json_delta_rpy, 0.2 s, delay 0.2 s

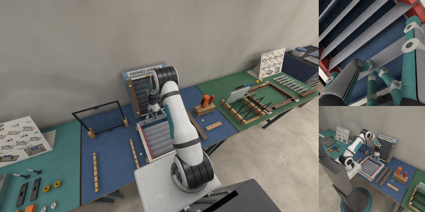R 563 -46 70, -31 2 -95, 95 -4 -31, 0, tips 0 -4 145, 100 -32 140, 5 8 147, -6 9 148, -88 -29 145. Base. Camera 14 156 922, 59 -26 -77, -40 -92 0

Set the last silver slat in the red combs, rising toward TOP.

{"arm": {"position": {"x": -0.9, "y": -0.2, "z": -0.2}, "rotation": {"roll": 0.2, "pitch": 0.5, "yaw": 0.0}, "grip": 0.06}}
